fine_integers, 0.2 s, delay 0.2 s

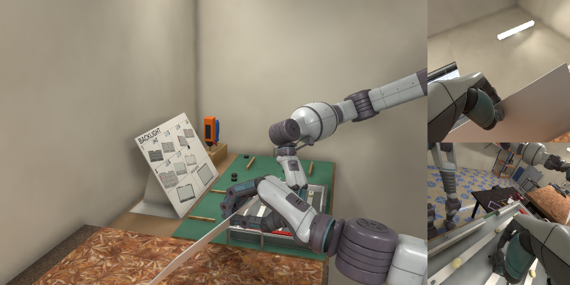R 562 -43 21, 5 -11 -99, -38 92 -12, 1, tips 24 43 133, 27 72 136, 9 55 79. L 622 520 251, 84 -22 -50, -48 12 -87, 0, tips 22 -46 152, 29 -62 153, 7 -64 153. Base. Camera 444 1195 599, 30 -91 -28, -95 -31 -1
56163,-4299,2077,-6069,30514,-1855,87,2402,4253,13338,2736,7213,13598,877,5547,7917,62250,52008,25113,-14040,18126,-10485,0,2202,-4607,15155,2892,-6233,15323,733,-6351,15286,0,0,0

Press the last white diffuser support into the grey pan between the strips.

56156,-4315,2085,-6067,30511,-1851,675,2402,3853,13338,2635,7713,13598,877,5347,8829,62244,52008,25184,-14015,18099,-10509,0,2715,-7170,14077,2878,-4208,14308,720,-5516,14838,3,8,1
